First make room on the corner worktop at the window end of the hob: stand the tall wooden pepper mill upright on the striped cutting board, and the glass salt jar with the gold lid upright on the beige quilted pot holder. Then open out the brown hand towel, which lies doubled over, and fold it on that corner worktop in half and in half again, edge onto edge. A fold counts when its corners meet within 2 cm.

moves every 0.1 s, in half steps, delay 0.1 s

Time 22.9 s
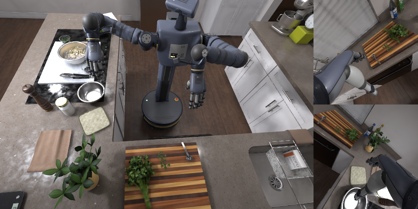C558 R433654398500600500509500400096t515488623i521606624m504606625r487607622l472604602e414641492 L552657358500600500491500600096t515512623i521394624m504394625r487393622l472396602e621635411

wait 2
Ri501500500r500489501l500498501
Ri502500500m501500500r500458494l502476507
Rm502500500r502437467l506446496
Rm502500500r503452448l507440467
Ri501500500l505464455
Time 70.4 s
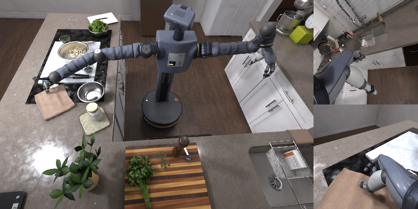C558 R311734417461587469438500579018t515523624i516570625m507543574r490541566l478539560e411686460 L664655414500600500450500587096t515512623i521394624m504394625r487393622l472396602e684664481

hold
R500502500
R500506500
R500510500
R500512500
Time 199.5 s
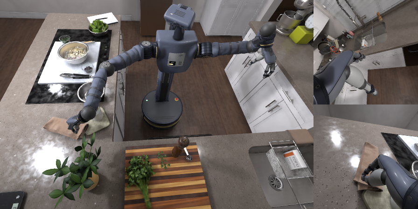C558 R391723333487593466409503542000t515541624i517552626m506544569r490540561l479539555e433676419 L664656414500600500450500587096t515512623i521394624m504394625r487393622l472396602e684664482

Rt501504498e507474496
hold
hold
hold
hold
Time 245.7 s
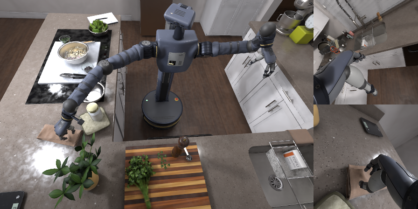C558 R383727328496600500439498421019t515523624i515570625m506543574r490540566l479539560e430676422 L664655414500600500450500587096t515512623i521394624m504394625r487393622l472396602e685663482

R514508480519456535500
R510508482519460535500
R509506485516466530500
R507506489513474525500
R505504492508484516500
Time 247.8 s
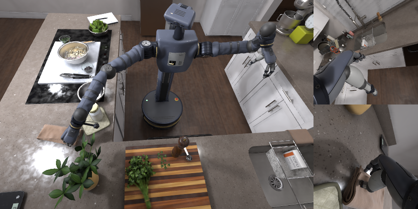C558 R385734323458590509478500402015t515525624i515568625m506543574r490540566l478539560e435679417 L664655414500600500450500587096t515512623i521394624m504394625r487393622l472396602e685663482

R500500504494498501500t500505500i500495500
R501500506494498501500t500505500i500495500e482488520
R502500508494500501500t500504500i501495500e483486518
R501500506494500501500t500504500i501494500
R501500506494500501500t500505500i501494500
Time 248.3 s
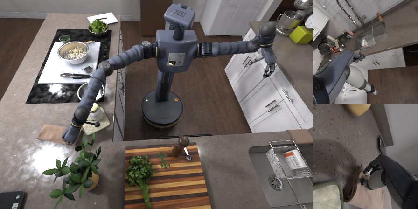C558 R385734324456590505479495402004t515532624i516560626m506543574r490540566l478539560e431677421 L664655414500600500450500587096t515512623i521394624m504394625r487393622l472396602e684664482

R501500506494500501500t500505500i500494500
R501500506494500501500t500505500i500494500
Rt500505500i501493499
R499500503498498501500t500506500i501492498
R501500502498498501500t500508499
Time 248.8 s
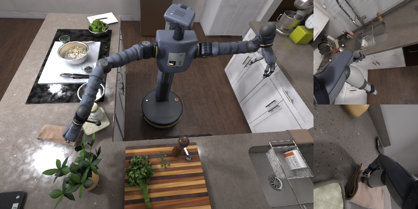C558 R386734325455589500480490403000t514537626i516554626m506543574r490540566l478539560e427676425 L664655414500600500450500587096t515512623i521394624m504394625r487393622l472396602e684663482

Rt501509497i501492497
Rt502517494i503484494m500500498r500500498l501500498
Rt503524490i505476490m500500497r500500497
Rt503527489i505476489m500500497r500500497l501500497
Rt503528489i505475488m500500497r500500497
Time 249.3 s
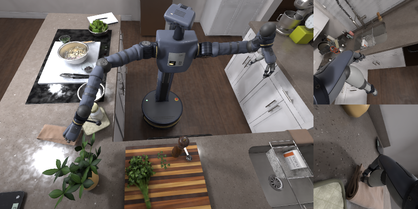C558 R386734325455589500480489403000t515537625i517552626m506543571r490540563l479540557e427676426 L664655414500600500450500587096t515512623i521394624m504394625r487393622l472396602e684664482

Rm500500497r500500497l501500498
Ri505475488m500500497r500500497l500500498
Rm500500497r500500497l500500498
R499492498m500500497l500500498
R498482497m500500497r500501497l500501498
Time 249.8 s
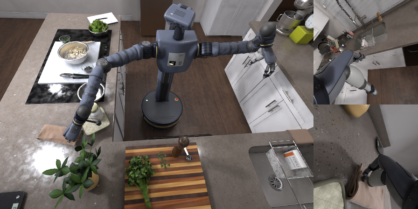C558 R386734325455589500480490403000t515538625i516553626m506544567r490540560l479540554e427676426 L664655414500600500450500587096t515512623i521394624m504394625r487393622l472396602e684664482

R499474494m500500497l500501498
R499476494m500501498l500501498
R500486496r500501499
Rm500501499l500501499
R500500500r500502499
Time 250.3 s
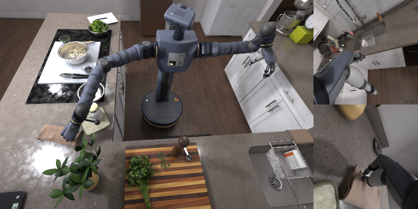C558 R385729324455589500480489403000t515538625i516553626m506545563r490542556l478542551e427675425 L664655414500600500450500587096t515512623i521394624m504394625r487393622l472396602e684664482

hold
R500500500
R500496488
R500494477r499501500
R500496481
hold
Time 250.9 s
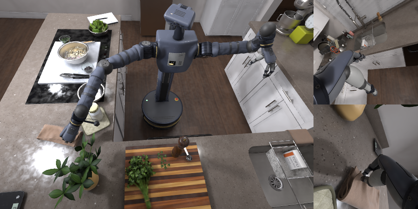C558 R385729321455589499480489403000t515538625i516553626m506545563r490543556l478542551e430675422 L664655414500600500450500587096t515512623i521394624m504394625r487393622l472396602e684664482

hold
hold
hold
hold
R500508496497502502500
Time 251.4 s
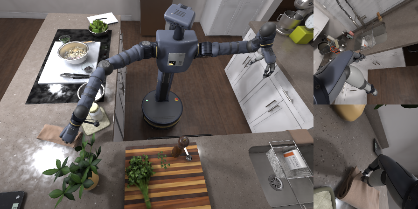C558 R385729321455589500480489403000t515538625i516553626m506545563r490543556l478542551e431676421 L664655414500600500450500587096t515512623i521394624m504394625r487393622l472396602e684664482

R500514493492502502500
R503518493490502504500
R502516496490502504500
R503514498492500502500
R502512499t503525490
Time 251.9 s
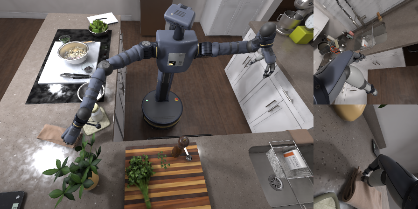C558 R386732319453588494479482404000t514538625i516553626m506545563r490543556l478542551e430677422 L664655414500600500450500587096t515512623i521394624m504394625r487393622l472396602e684664482

R500506500498500501500t502517493i503483493m500499503r500499501l500499501
Rt501502498i500499498m500499506r500499504l500499503
Rt501491499i499511499m500498508r501496507l501498507
Rt501490499i499512499m500499508r500498507l501499504
Rt501489500i499512500m500500505r500499505
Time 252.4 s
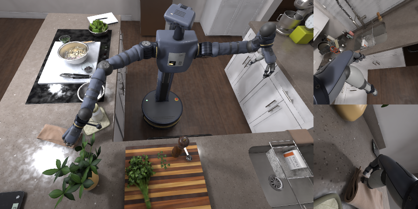C558 R386733319452587493479481404005t515532624i516561625m507543572r490540563l478540557e430678422 L664655414500600500450500587096t515512623i521394624m504394625r487393622l472396602e684664482

R499500498t500496500i499505500r500500502l500500502
Ri500501500r500500502
Ri500499500
R499498498l501500501
R500498496
